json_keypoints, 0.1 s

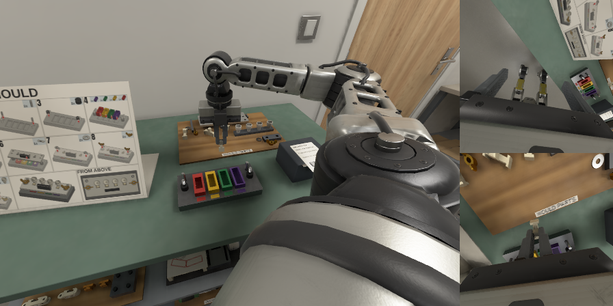R 380 -412 86, 1 -1 -100, -75 -66 0, 11. L 434 41 305, 0 0 -100, 0 -100 0, 110. Base. Head -53 40. Camera 91 -68 405, 46 -62 -64, -80 -60 0
{"right": {"points": [379.4, -411.4, 205.7, 391.8, -402.2, 85.7, 368.5, -422.6, 85.7]}, "left": {"points": [434.3, 41.0, 424.8, 434.5, -24.0, 304.8, 434.3, 106.0, 304.8]}, "base": [0.0, 0.0, 0.000], "head": [-0.932, 0.694]}

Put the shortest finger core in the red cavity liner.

{"right": {"points": [369.6, -361.5, 205.7, 376.9, -354.5, 85.7, 362.8, -368.8, 85.7]}, "left": {"points": [434.4, 41.2, 424.6, 434.6, -23.9, 304.6, 434.4, 106.1, 304.5]}, "base": [-0.2, 0.0, 0.000]}
